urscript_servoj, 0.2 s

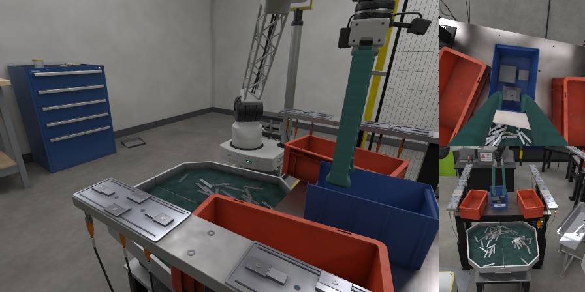R joints -44 33 74 0 73 -50, 723 638 260, 0 1 -100, 100 8 0, 56. Torso joints 180. Camera 1304 721 510, -75 -56 -36, -61 80 1
servoj([-0.7764, 0.5729, 1.2898, -0.0057, 1.2800, -0.8738])
rq_move(180)
set_torso([0.180])

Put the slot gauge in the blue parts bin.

servoj([-0.7804, 0.5499, 1.2224, -0.0066, 1.3775, -0.8702])
rq_move(126)
